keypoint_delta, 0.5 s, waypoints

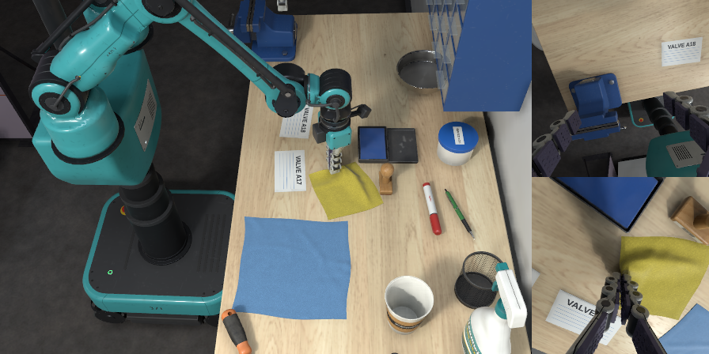R 69 1105 851, 0 100 -1, 30 -1 -95, 2. L -29 893 1244, 0 100 0, -8 0 -100, 116. Camera 1134, -7 80 60, 100 9 0

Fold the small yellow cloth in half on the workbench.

R508486472498499510495501519 L500500500500500500500500500
